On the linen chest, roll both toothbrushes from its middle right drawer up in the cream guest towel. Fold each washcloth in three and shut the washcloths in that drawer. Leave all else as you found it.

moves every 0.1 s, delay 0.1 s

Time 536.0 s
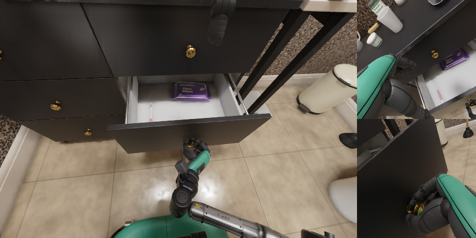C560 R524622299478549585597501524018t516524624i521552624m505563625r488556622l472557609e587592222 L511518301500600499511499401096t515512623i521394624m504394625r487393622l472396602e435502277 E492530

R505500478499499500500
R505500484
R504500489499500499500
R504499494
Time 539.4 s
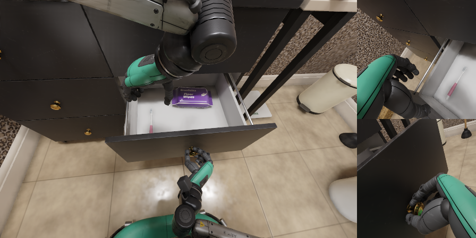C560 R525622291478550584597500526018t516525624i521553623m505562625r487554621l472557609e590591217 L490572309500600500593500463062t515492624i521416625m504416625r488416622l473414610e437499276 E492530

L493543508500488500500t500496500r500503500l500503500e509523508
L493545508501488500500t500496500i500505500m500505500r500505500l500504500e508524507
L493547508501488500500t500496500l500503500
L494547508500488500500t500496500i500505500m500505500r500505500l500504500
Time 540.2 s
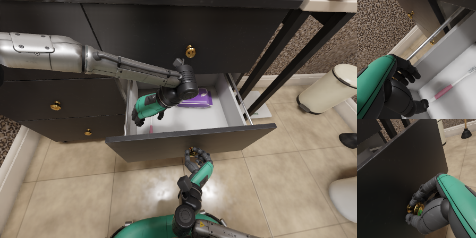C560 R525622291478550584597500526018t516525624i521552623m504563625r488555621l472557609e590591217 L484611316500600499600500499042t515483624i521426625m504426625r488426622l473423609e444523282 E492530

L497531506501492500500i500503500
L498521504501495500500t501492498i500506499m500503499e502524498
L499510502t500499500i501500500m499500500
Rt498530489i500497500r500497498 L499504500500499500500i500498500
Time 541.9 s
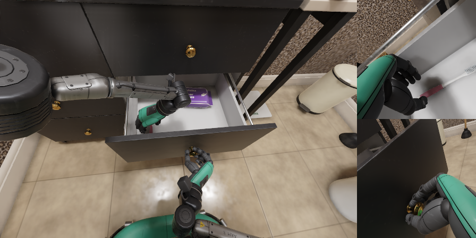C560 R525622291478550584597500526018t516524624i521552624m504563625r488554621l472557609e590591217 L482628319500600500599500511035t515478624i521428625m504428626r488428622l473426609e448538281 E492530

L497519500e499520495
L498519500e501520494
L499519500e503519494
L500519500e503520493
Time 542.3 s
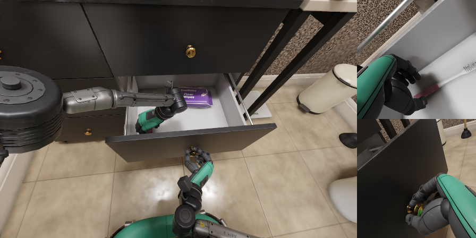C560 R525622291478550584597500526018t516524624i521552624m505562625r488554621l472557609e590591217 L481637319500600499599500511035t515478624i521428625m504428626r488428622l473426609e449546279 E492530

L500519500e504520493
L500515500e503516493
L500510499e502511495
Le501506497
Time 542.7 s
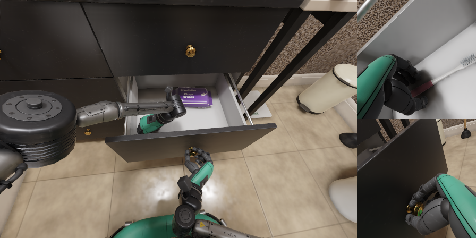C560 R525622291478550584597500525018t516524624i521552624m505562625r488554621l472557609e590591217 L481644319500600499599500511035t515478624i521428625m504428626r488428622l473426609e451553276 E492530

hold
hold
hold
L500501500t500499500i500502500m500501500r500504500l500504500
L500500500t500494499m500502499r500506500l500506500
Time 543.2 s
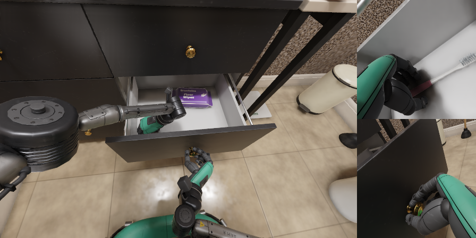C560 R525622291478550584597500525018t516524624i521552624m505562625r488554621l472557609e590591217 L481645319500600500599500511034t515478624i521428625m504428626r488428622l473426609e450555275 E492530

Lt501488498i500505499m500504499
Lt501485497i500507499m500504499r500504500l500503500
L500499499t501488497m500504499l500502500
Lt500493498i500505499m500504499r500503500l500503500
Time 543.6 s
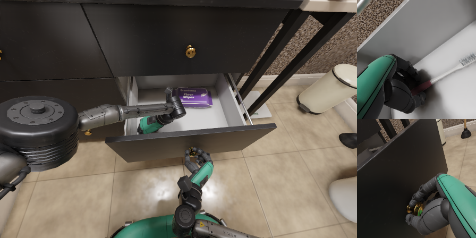C560 R525622291478550584597500525018t516524624i521552624m505562625r488554621l472557609e590591217 L481645319500600500599500511020t516467623i521433625m504432625r488434622l472432610e450555275 E492530

Rt496531488 Lt500495499i500504499m500504500r500503500l500504500
Lt499510503i500501501m500502501r500504500l500505500
Lt499511503i500496501m500502501r500505500l500506500
Lt499504501i500498500m500498500r500501500l500500499
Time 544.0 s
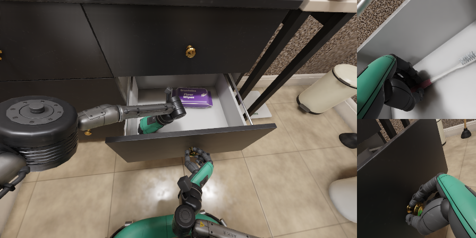C560 R525622291478550584597500525018t516524624i521552624m505562625r488554621l472557609e590591217 L481645319500600500599500511011t516463622i521438624m504436624r488437622l472436610e450555275 E492530

Lt500493499i500502500m500501500r500501500l500500499
Lt501490498i500504499l500499500
Lt500499501i500502501m500504501r500505500l500504500
Lt500505502m500504501
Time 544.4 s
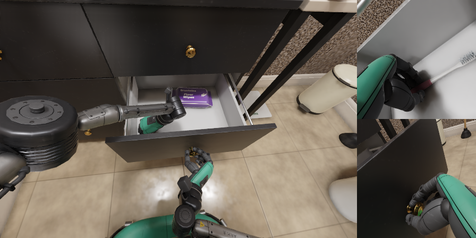C560 R525622291478550584597500525018t516524624i521552624m505562625r488554621l472557609e590591217 L481645319500600500599500511012t515464623i521437625m504437625r488439622l472438609e450555275 E492530

L500499500t500504501i500498500m500499500r500501500l500501500
L500494500t500494499i500503499m500502499r500501499
L500487499t501487496i500506498m500503498r500502499l500501500
L500479498t501485495i500508498m500505498r500502499
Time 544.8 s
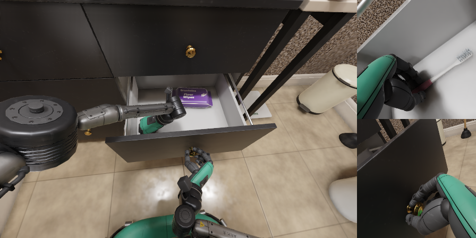C560 R525622291478550584597501525018t516524624i521552624m505562625r488554621l472557609e590591217 L481644319500600500599500511014t515466624i521437625m504438625r488443622l472440609e450554276 E492530

L501472497t499501501i500501501m500503500r500504500l500505500
L501465497t499505503i500500502m500502501l500505500
L501459497i500501501m500502501r500503501l501505500
L501455497500501500500t500499501i500504500m500504500r500503500
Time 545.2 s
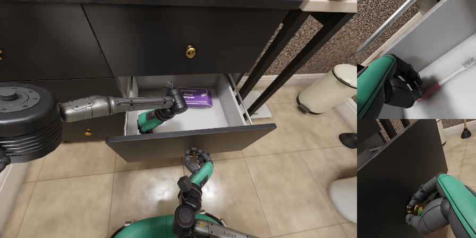C560 R525622291478550584597501525018t516524624i521552624m505562625r488554621l472557609e590591217 L481633318500600500599500511003t515460623i521442625m504443625r488447621l472445609e444549278 E492530

L501453496t500497501i500505500m500504501r500502500
L500452496t500496500i500505500m500504500
L501451497500501500500t500499500i500503500m499500500e489475504
L501453497t501493498i500504499m500502499e493467504
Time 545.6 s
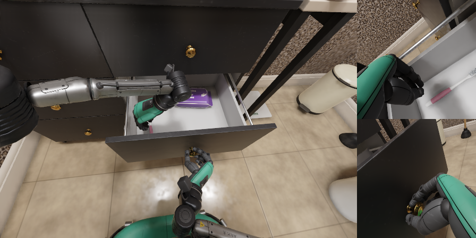C560 R525622291478550584597501525018t516524624i521552624m505562625r488554621l472557609e590591217 L481614317500600500600500510000t515459625i521446626m504447626r488449621l473447609e437541279 E492530

L501456496t501487496i500506498m500503499e497461504
L501460496499501500500t502485494i499508496m501504498e500460503
L501466497i499508497e501462501
L501474498499502500500t502487495m500503499e502467499
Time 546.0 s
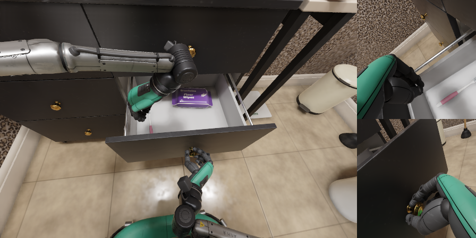C560 R525622291478550584597501525018t516524624i521552624m505562625r488554621l472557609e590591217 L482595315500600501600500508000t515455624i521447626m504449625r488449621l473448609e435526281 E492530

L499480498500503501500e502474498
L494485497500505501500e494480496
L488487497499507500500e487485495
L481488496499507500500e479484492
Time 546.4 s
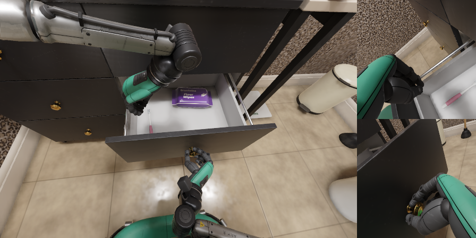C560 R525622291478550584597501525018t516524624i521552624m505562625r488554621l472557609e590591217 L480586314500600500600500504000t515455624i521446626m504449625r488449621l473448609e434514280 E492530

L475489496500507500500e475484490
L468490495500507500500e467486486
L462491494500508500500e463490483
L456491494500508501500e460491479
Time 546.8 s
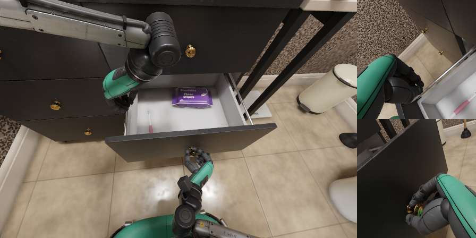C560 R525622291478550584597501525018t516524624i521552624m505562625r488554621l472557609e590591217 L470582313500600500600500493000t515455624i521446626m504449625r488449621l473448609e424508276 E492530

L452492493500507501500e457492474
L449494493500507500500e457495470
L447495493500507500500e458497466
L449496493500506501500e460500464
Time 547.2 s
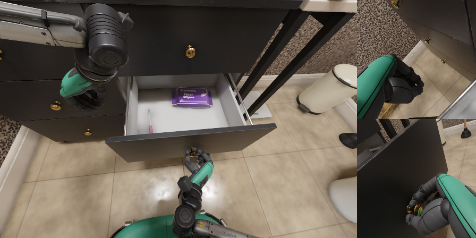C560 R525622291478550584597501525018t516524624i521552624m505562625r488554621l472557609e590591217 L451579310500600500598500482000t515455624i521446626m504449625r488449621l473448609e406505265 E492530

L454497494500505501500e467502467
L465498496500504501500
L475499497500503501500
L487499498
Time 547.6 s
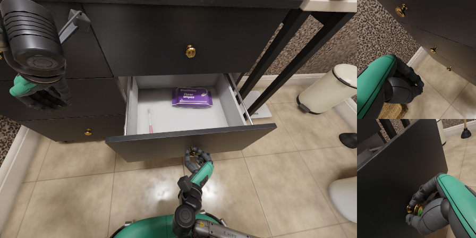C560 R525622291478550584597500525018t516524624i521552624m505562625r488554621l472557609e590591217 L432578308500600500597500475000t515455624i521446626m504449625r488449621l473448609e392505251 E492530

hold
Rt495531488m500488493r501497499
hold
hold
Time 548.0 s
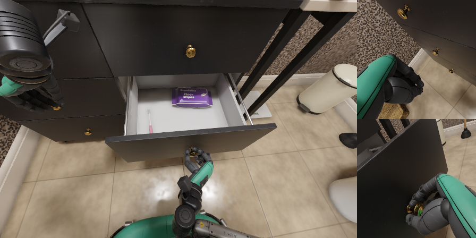C560 R525622291478550584597500525018t516524624i521552624m505562625r488554621l472557609e590591217 L428578308500600500596500473000t515455624i521446626m504449625r488449621l473448609e390506248 E492530

Lt501495498i500500499m501503498r500501500
Lt500515503i499483503m502512484r501508492l502503498
Lt498535504i499464502m502513465r503517472l508514486
Lt498544502i497459500m502506456r503512455l509517466
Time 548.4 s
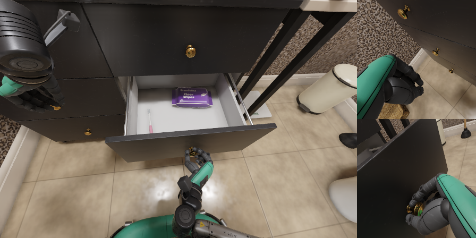C560 R525622291478550584597501525018t516524624i521552624m505562625r488554621l472557609e590591217 L428578308500600500596500473000t516461625i521437628m505457616r488455616l474450607e390506249 E492530

Lt500543497i495470497m501497468r501502458l504510459
Li496481495m500495485r499495477l499499469
Lt501514497m500497495r499497493l498495485
Li499494498l499498494
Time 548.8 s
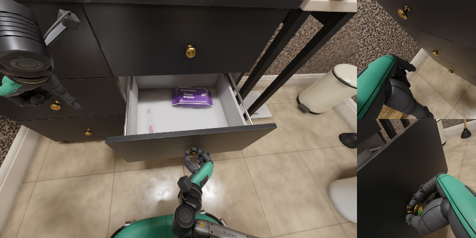C560 R525622291478550584597501525018t516524624i521552624m505562625r488554621l472557609e590591217 L428578308500600500596500473065t515509624i516400626m506457576r490462569l479462564e390506249 E492530

Lt500502499r500500499
Lr500498497
hold
Lr500499499
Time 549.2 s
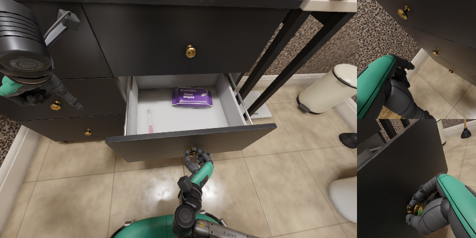C560 R525622291478550584597501525018t516524624i521552624m505562625r488554621l472557609e590591217 L428578308500600500596500473071t515512623i515395624m506456574r490460567l479461560e390506249 E492530

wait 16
L510500501500499500500t500499501i500501501
L521500502500498500500t500495502i500503501
L533500504500496500500i500504501e524495527
L542501505500494500500t500493502i500506502r500500499e530496532
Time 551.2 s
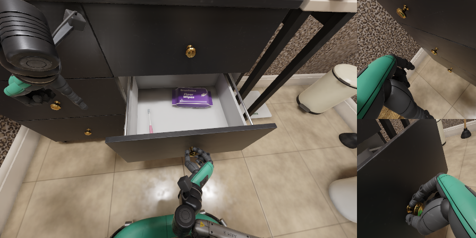C560 R525622291478550584597500525018t516524624i521552624m505562625r488554621l472557609e590591217 L432578308500600500597500475070t515511623i515396624m506456574r490460567l479461560e392506252 E492530

L551503506500493500500t500490502i500510503m500500498r500499498l500499498e540497537
L554504506500492499500t500497500i500506500m500501500r500500499l500499500
L553505506500492499500t500494499i500508499m500500501e548498532
L549507506499492499500t500495497i500506495m500500501r500500501e548495526
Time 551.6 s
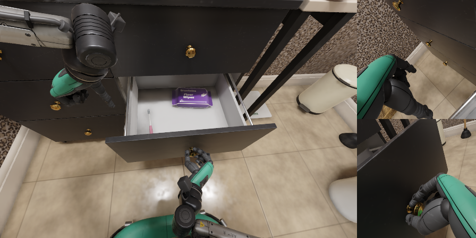C560 R525622291478550584597501525018t516524624i521552624m505562625r488554621l472557609e590591217 L452579310500600500599500484055t515501626i515406627m506456573r490460565l478461559e408505266 E492530

L544507506500492500500t500492493i500509489
L538508505500491500500t500490487i500505491e538504516
L531511504500491499500t501489484i500504491e534506513
L524511505500492499500t500494489i500505490
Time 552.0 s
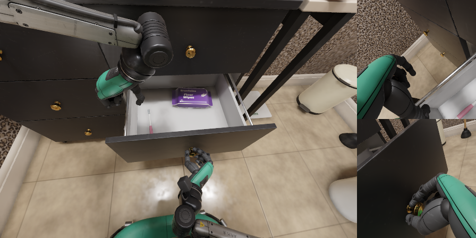C560 R525622291478550584597501525018t516524624i521552624m505562625r488554621l472557609e590591217 L470583313499600500600501497040t515492618i516417617m506456574r490460566l478460560e427505276 E492530

L517513504500493500500t500494494i500505493
L511516504500494500500t500496498i500504496
L507525504501495500500t501496499i501505499
L506535505501496499500t501495499
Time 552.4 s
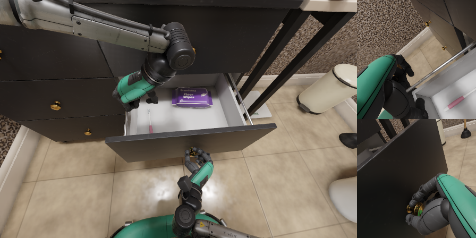C560 R525622291478550584597501525018t516524624i521552624m505562625r488554621l472557609e590591217 L478588314499600499600501508029t516483607i516422608m506456574r490460566l478460560e436509279 E492530

L505543507500496499500i501505500
L503548507500496500500t500497500i500505500e516529505
L502549507500497500500t500498500i500504500e517529503
L501548507501497500500e516530501
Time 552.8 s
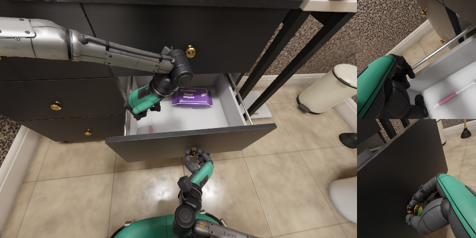C560 R525622291478550584597501525018t516524624i521552624m505562625r488554621l472557609e590591217 L480605317500600499599500514021t517478606i517428608m506456574r490460566l478460560e442520281 E492530

L500545507t500499500e513533499
L499543506i500502500e509538497
L499538506t500498499i501504499m500500498r500500498l501500498e506539495
L499533505t501500500i500501500m500500499r500501500l501501500e505536493
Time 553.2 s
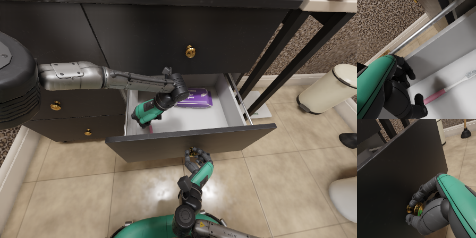C560 R525622291478550584597501525018t516524624i521551624m505562625r488554621l472557609e590591217 L480625320500600500599500517018t517477606i517431607m506456574r490460566l478460560e448535281 E492530

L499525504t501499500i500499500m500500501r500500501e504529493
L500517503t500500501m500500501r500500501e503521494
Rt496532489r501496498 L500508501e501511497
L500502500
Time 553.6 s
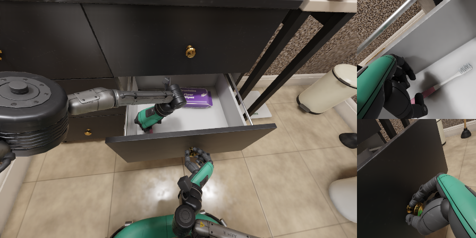C560 R525622291478550584597501525018t516524624i521552624m505562625r488554621l472557609e590591217 L480636322500600500599500517017t517475606i517432607m506456574r490460566l479461560e450547278 E492530

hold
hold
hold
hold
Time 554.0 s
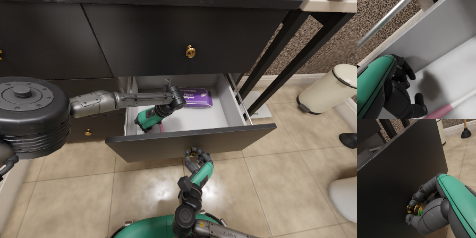C560 R525622291478550584597501526018t516524624i521552624m505562625r488554621l472557609e590591217 L480637322500600500599500517017t517475607i517431607m506456574r490460566l479461560e450548278 E492530

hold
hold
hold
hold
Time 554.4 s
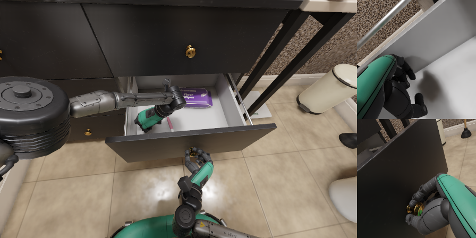C560 R525622291477550584597501526018t516524624i521552624m505562625r488554621l472557609e590591217 L480637322500600500599500517017t517475607i517431607m506456574r490460566l479461560e450548278 E492530

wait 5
Rt497532488
hold
hold
hold
hold
L501496499500502500500
L503492498500505500500
L504486497500510500500
L506482495500513500500
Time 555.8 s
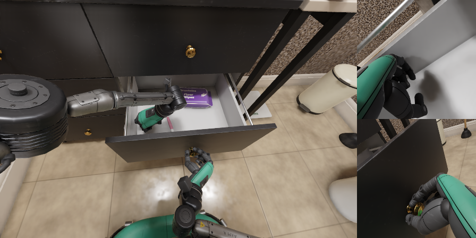C560 R525622291478550584597501526018t516524624i521552624m505562625r488554621l472557609e590591217 L481635322500600500599500513017t517475607i517431607m506456574r490460566l479461560e449547278 E492530

L506478495500516500500
L508477494500518500500
L507478494500519501500
L508479495500519501500
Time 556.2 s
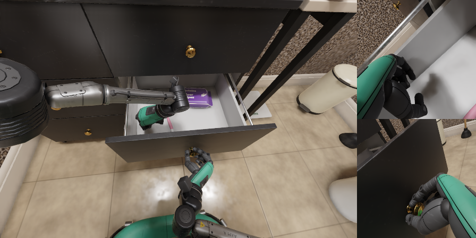C560 R525622291478550584597501526018t516524624i521552624m505562625r488554621l472557609e590591217 L483627320500600500600500491017t517475607i517431607m506456574r490460566l479461560e444540280 E492530

L507482497499519500500e493481502
L508485498499519500500e494482502
L507489499500519500500
L507494499500518500500e492496500
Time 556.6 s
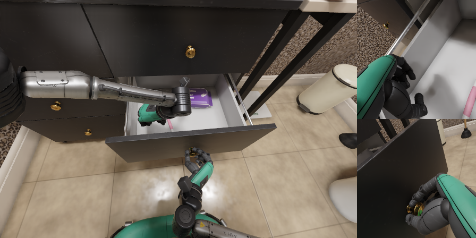C560 R525622291477550584597501526018t516524624i521552624m505562625r488554621l472557609e590591217 L486620318500600500593500464017t517475607i517431607m506456574r490460566l479461560e440533281 E492530

L507496500500518500500e491501498
L508498501500519500500e492501498
L508498503500519500500
L508499503500519500500e492500499
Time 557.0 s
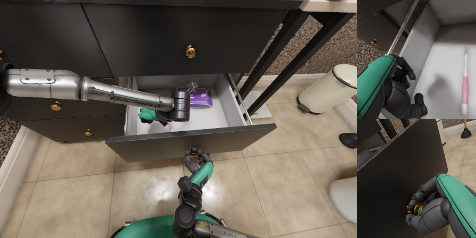C560 R525622291478550584597500526018t516524624i521552624m505562625r488554621l472557609e590591217 L489618318500600500580500440017t517475607i517431607m506456574r490460566l479461560e437532281 E492530

L508498504500519500500e490504498
L507499505500519500500
L508498505501519500500
L507498505501519500500
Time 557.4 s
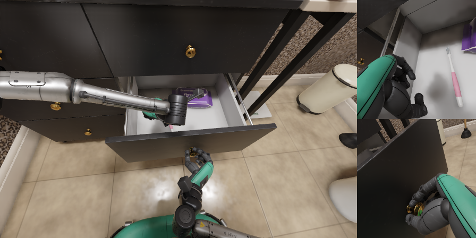C560 R525622291478550584597501526018t516524624i521552624m505562625r488554621l472557609e590591217 L492618320500600499561500421017t517475607i517431607m506456574r490460566l479461560e434532280 E492530

L508499505500519500500
L507499506500519500500
L506499507500519500500e494492499
L506499506500519500500e493492499
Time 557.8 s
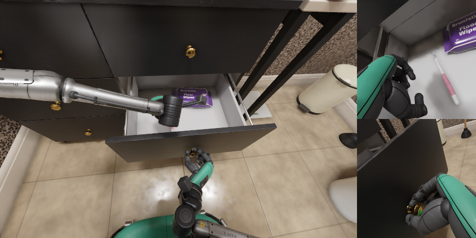C560 R525622291478550584597501526018t516524624i521551624m505562624r489554621l472557609e590591217 L495617322499600500537500407017t517475607i517431607m506456574r490460566l479461560e431530280 E492530

L507499505500519499500e493493499
L505499505500518500500
L504498506500518500500
Rt498532488 L504499506500519500500
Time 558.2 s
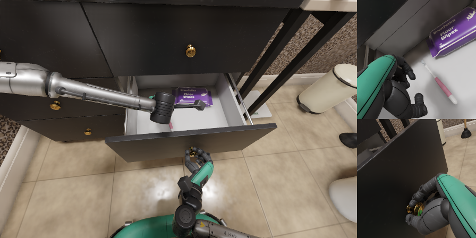C560 R525621290478550584597501526018t516524624i521551624m505562625r489554621l472557609e590591217 L498617324499600500510500401017t517475607i517431607m506456574r490460566l479461560e428526279 E492530

L503499505500519499500
L502500504501519499500e492494497
L502500503501519500500
L502500503500519500500
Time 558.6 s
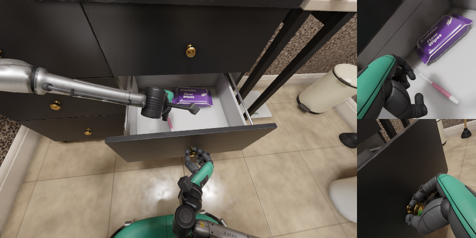C560 R525622290478550584597500526018t516524624i521551624m505562625r489554621l472557609e590591217 L499617327500600500483500401017t517475607i517431607m506456574r490460566l479461560e425525278 E492530

L501502503500519500500
L501503503500519500500
L501504502499519500500
L501505502499519500500
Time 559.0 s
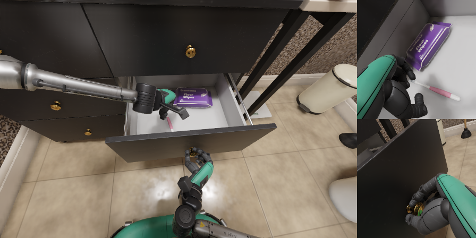C560 R525622291478550584597500526018t516524624i521552624m505562625r489554621l472557609e590591217 L500618328500600500456500410017t517475607i517431607m506456574r490460566l479461560e423523277 E492530

L501505503500519500500e501499500
L501506502500519500500e502501501
L501508502500519500500e506499502
L501509503500519500500e511497504
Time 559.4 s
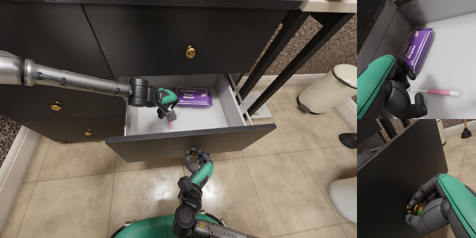C560 R525622291478550584597500526018t516524624i521552624m505562625r489554621l472557609e590591217 L500620329499600499434499425017t517475607i517431607m506456574r490460566l479461560e424522278 E492530

L501508504500517500500e508503503
L501508504500516500500e498518500
L501511504500515500500e491534496
L500519504500515500500e492545493
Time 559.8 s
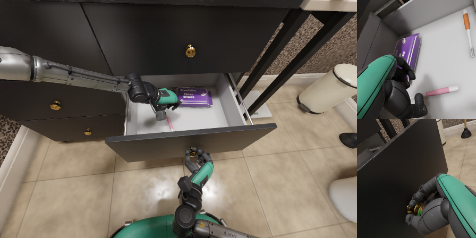C560 R525622290478550584597500526018t516524624i521552624m505562625r489554621l472557609e590591217 L501624331499600500417499444017t517475607i517431607m506456574r490460566l479461560e426524278 E492530

L500528505500515500500e500549493
L500536506500513500500e509548493
L500536505500510500500
L500528503501507500500
